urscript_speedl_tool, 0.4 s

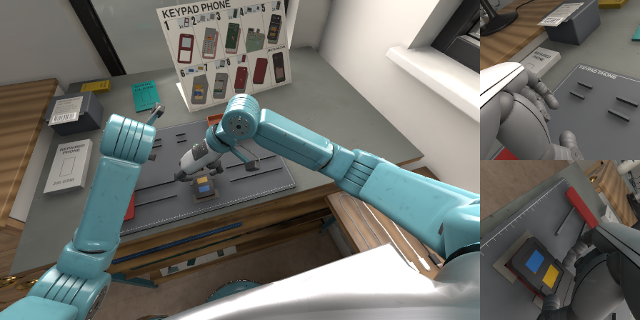R -101 461 273, -4 99 14, -96 0 -29, 27, tips 16 19 107, 17 76 108, 6 45 63. L -267 425 315, 7 94 34, 98 -1 -19, 21, tips 17 -22 107, 17 -72 108, 6 -43 74. Base. Camera 480, 0 81 58, 100 0 0

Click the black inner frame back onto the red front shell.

speedl(in_tool([0.003, -0.001, 0.016, 0.01, 0.06, 0.01]), a=5) # right
rq_move(225) # right
set_thumb([0.000, 0.000, 0.000]) # right
set_index([0.000, 0.000, 0.000]) # right
set_middle([0.000, 0.000, 0.000]) # right
speedl(in_tool([0.000, 0.000, 0.000, 0.00, 0.00, 0.00]), a=5) # left
rq_move(200) # left
set_thumb([0.000, 0.000, 0.000]) # left
set_index([0.000, 0.000, 0.000]) # left
set_middle([0.000, 0.000, 0.000]) # left
set_base([0.000, 0.000, 0.000])
